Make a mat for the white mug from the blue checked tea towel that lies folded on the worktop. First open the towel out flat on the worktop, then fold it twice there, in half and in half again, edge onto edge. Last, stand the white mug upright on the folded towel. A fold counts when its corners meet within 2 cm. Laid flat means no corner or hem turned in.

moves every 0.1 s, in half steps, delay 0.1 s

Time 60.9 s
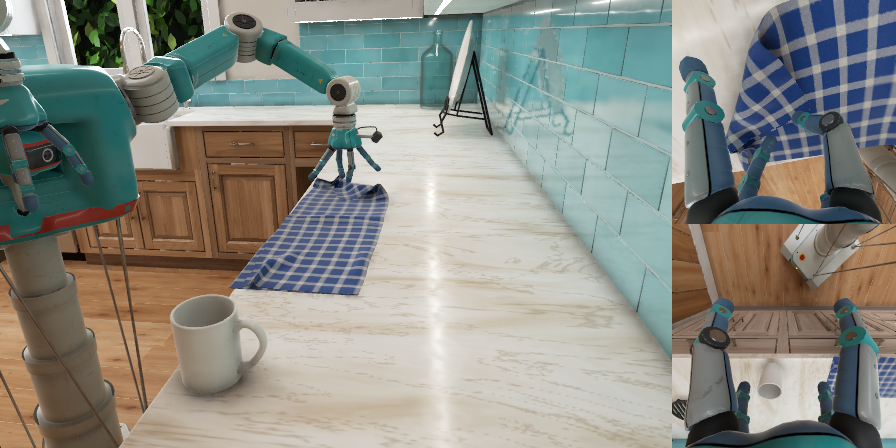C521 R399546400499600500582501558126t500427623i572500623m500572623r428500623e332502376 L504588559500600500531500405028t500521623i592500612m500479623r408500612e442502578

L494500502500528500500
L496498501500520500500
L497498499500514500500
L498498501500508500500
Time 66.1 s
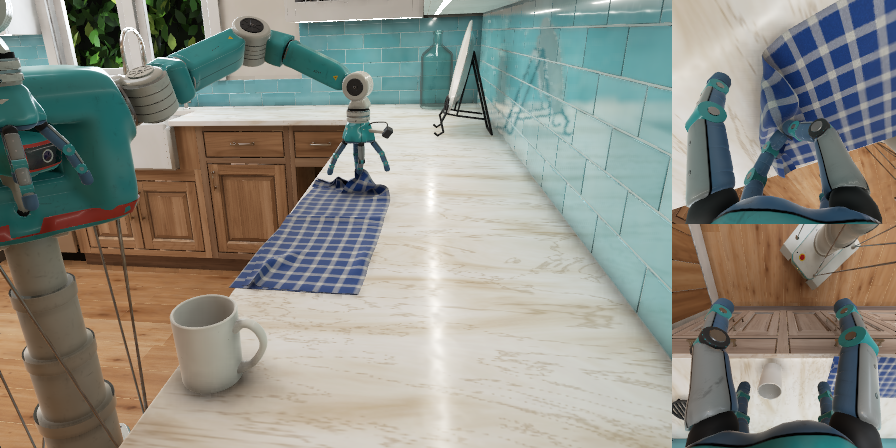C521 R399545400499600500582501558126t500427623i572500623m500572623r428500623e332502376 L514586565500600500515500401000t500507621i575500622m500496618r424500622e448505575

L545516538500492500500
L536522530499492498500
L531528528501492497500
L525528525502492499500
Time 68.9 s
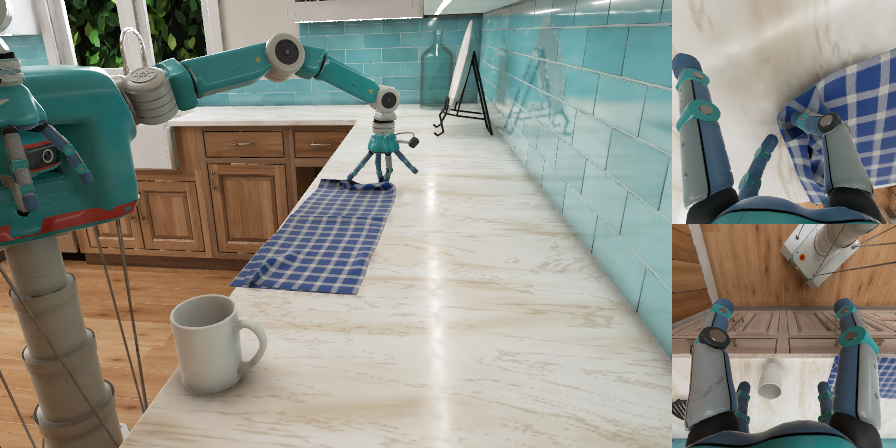C521 R399545400499600500582501558126t500427623i572500623m500572623r428500623e332502376 L530596578500600500526500404025t500519624i595500610m500481623r404500609e467515556

L510506530502500495500e501522504
L510502537504500492500e501520504
L511500538506500492500e501520504
L511498538505500490500
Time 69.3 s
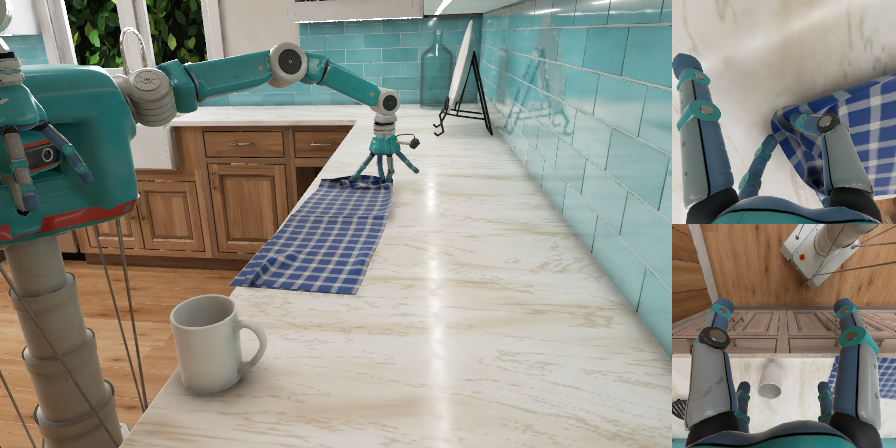C521 R399546400499600500582501558126t500427623i572500623m500572623r428500623e332502376 L533598584504600502527501404024t500519624i595500610m500481623r404500609e468519556

L512498540503500490500
L507492538502498493500
L500482532501494497500
L489462518499488503500
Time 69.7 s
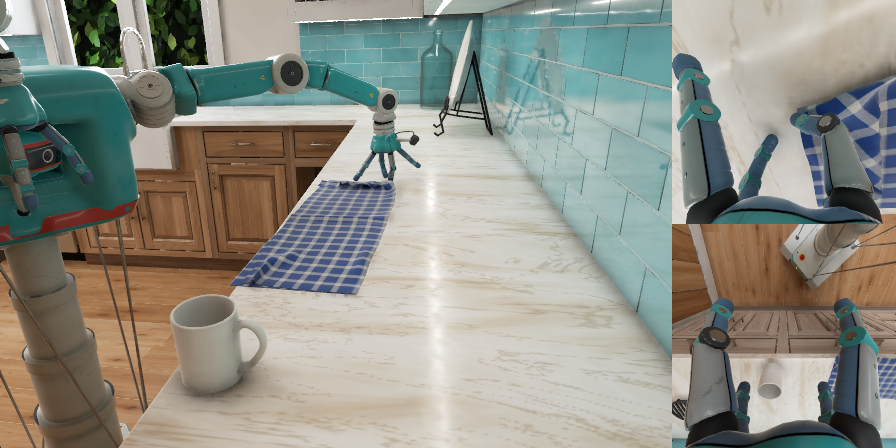C521 R399545400499600500582501558126t500427623i572500623m500572623r428500623e332502376 L535598593510599505528502404024t500519624i595500610m500481623r404500609e469524557

L475442508494480508500
L472438503493480511500
L477452500493484511500
L487472500496490506500
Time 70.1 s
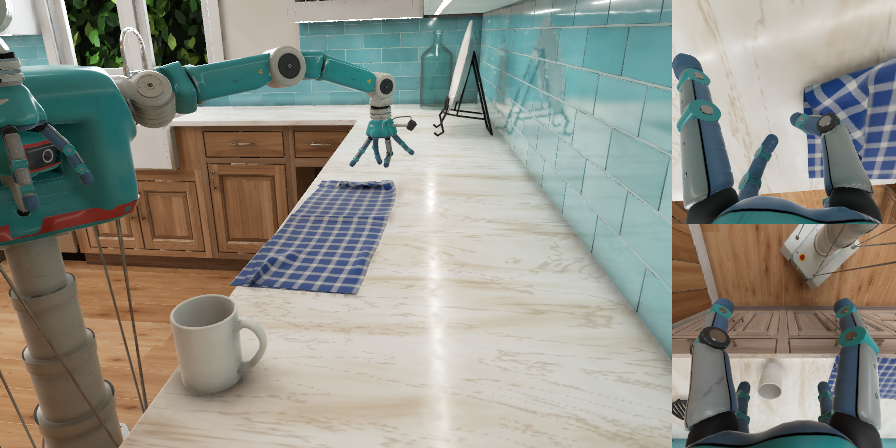C521 R399545400499600500582501558126t500427623i572500623m500572623r428500623e332502376 L531587595504600503539501408024t500519624i595500610m500481623r404500609e467519559

L494486502
hold
hold
L498500501500498500500t500499500m500501500
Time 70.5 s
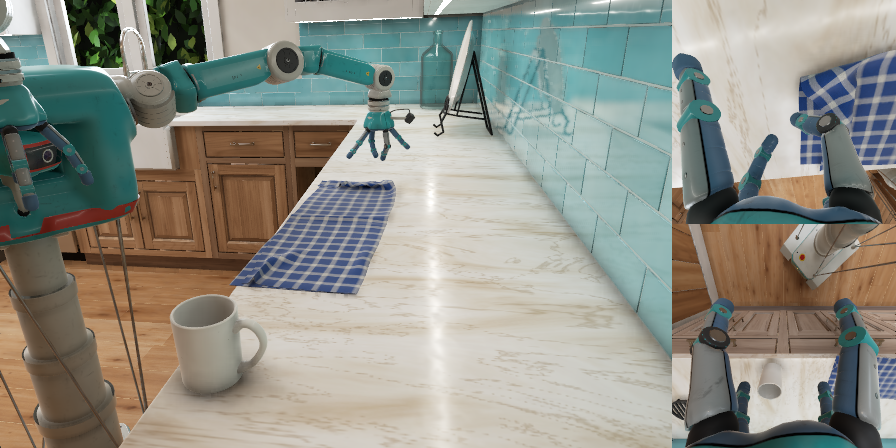C521 R399545400499600500582501558126t500427623i572500623m500572623r428500623e332502376 L529584595502600501543500410024t500519624i595500610m500481623r404500609e466517560

L491500499500494500500
L480500498500486500500
L464502500498476501500
L453506499498470501500
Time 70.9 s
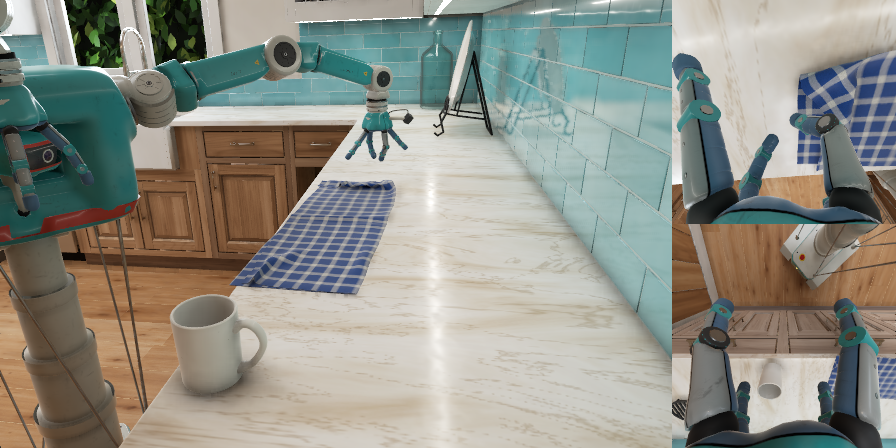C521 R399546400499600500582501558126t500427623i572500623m500572623r428500623e332502376 L528584595502600501547500412023t500518624i595500610m500482623r404500609e464513562

L449506498500466500500
L448506497500464500500
L448506497498464501500
L448506497498464501500
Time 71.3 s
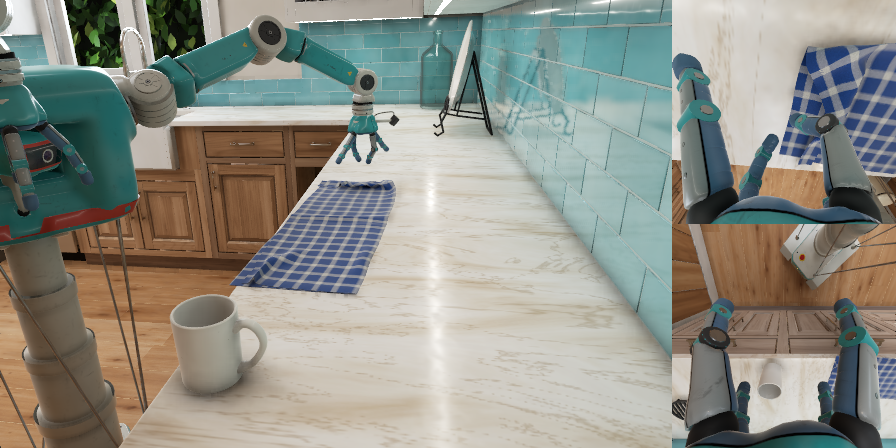C521 R399545400499600500582501558126t500427623i572500623m500572623r428500623e332502376 L516586595501600501569500427022t500518624i595500610m500482623r404500609e455503568

L449506498501464502500
L451510498501466502500
L455526498498470501500
L464540500498476501500
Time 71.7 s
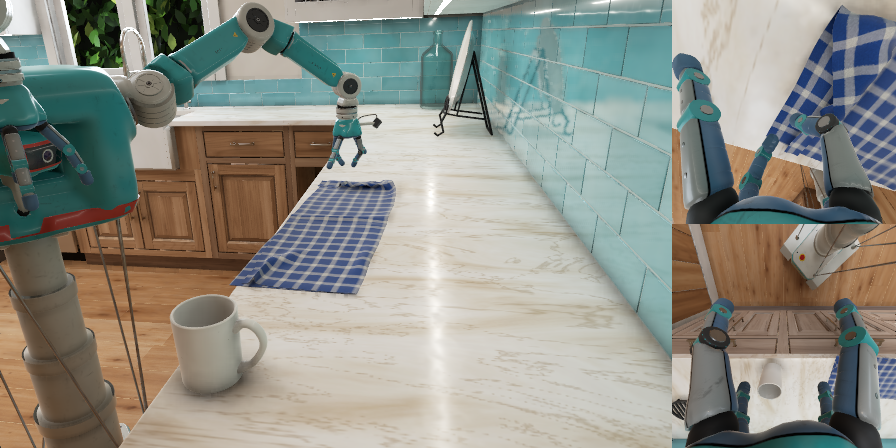C521 R399545400499600500582501558126t500427623i572500623m500572623r428500623e332502376 L505588594500600501586500449022t500518624i595500610m500482623r404500609e448496571

L481540500500486500500
L494534500
L500528500
L500522500
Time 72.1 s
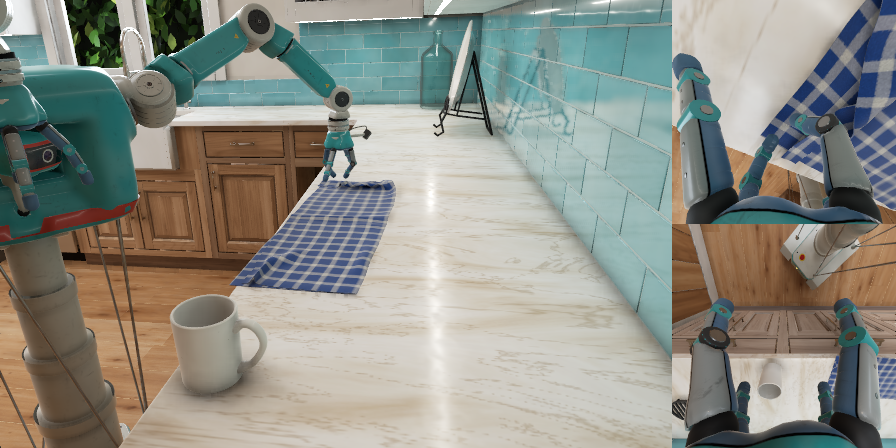C521 R399545400499600500582501558126t500427623i572500623m500572623r428500623e332502376 L500597593500600500591500459022t500518624i595500610m500482623r404500609e449498570

hold
L498504501t500501500
hold
hold
L480502503500498500500
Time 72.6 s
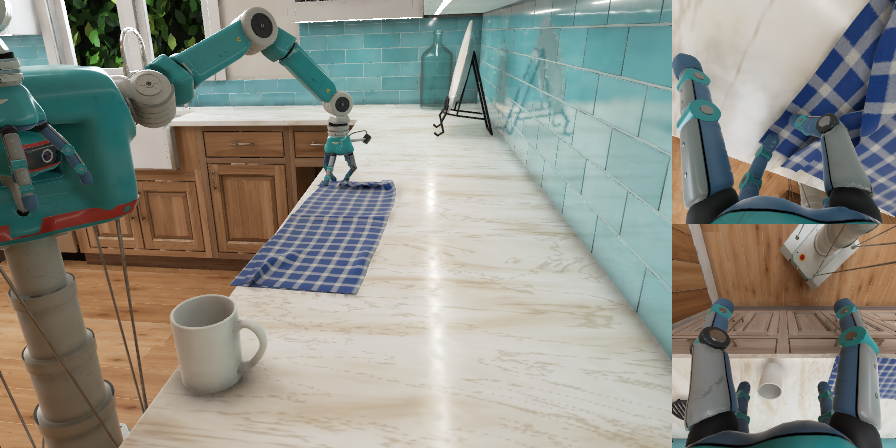C521 R399546400499600500582500558126t500427623i572500623m500572623r428500623e332502376 L500599593501600500591500459021t500517623i595500610m500483623r404500609e450499570

L462502507500496500500
L454500507499496503500m500498501
L458500508499496503500
L474502505m500497501
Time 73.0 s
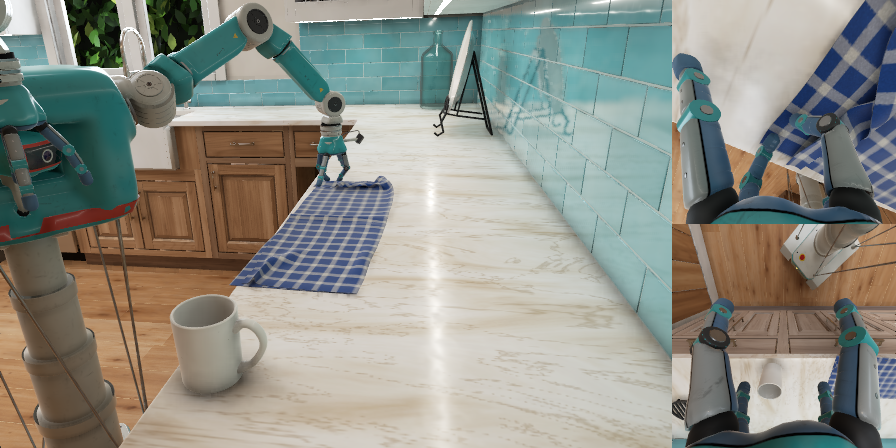C521 R399546400499600500582501558126t500427623i572500623m500572623r428500623e332502376 L494599594501600500592500461021t500518623i595500610m500484623r404500609e447496571

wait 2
Lt500501501m500497501
hold
L496500501t500502501m500496501
L496482501m500496501
